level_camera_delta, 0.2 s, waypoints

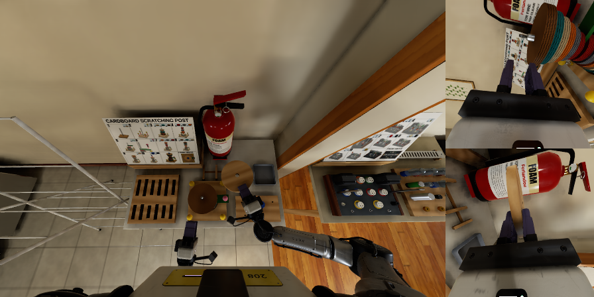R 85 662 71, -40 10 91, -2 -99 10, 14. L -124 664 -69, 9 0 100, 1 100 0, 24. Base. Head 0 69. Camera 914, 0 93 36, 100 0 0

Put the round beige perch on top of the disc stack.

R478476481504492502494 L500500500 B500500500
